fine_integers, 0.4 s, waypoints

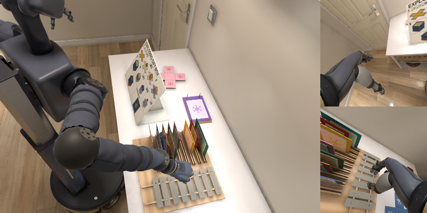R 172 -600 140, 2 8 -100, 69 -72 -5, 31, tips 15 24 124, 24 70 126, 6 70 125, -10 40 66, -21 39 60. L 317 374 343, 0 0 -100, -100 0 0, 96, tips 15 12 123, 21 -106 124, 4 -106 125, -13 -107 122, -28 -104 102. Base. Camera -168 -729 1002, 50 38 -78, 66 -75 6
17175,-60037,13988,-28486,-11494,-710,3104,1471,2385,12419,2383,6973,12553,642,7006,12530,-979,4046,6615,-2092,3874,5998,31720,37367,34268,22211,-22213,-11,9600,1502,1198,12309,2112,-10565,12424,399,-10619,12530,-1256,-10690,12154,-2815,-10436,10223,0,0,0

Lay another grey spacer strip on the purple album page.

9313,-57596,6600,-28210,-14493,-310,3103,1483,2371,12421,2382,7013,12484,640,6958,12466,-982,4053,6621,-2072,3867,5996,31716,37395,34255,22216,-22217,-3,9600,1502,1198,12309,2112,-10565,12424,399,-10618,12530,-1257,-10690,12154,-2815,-10436,10223,3,-4,4
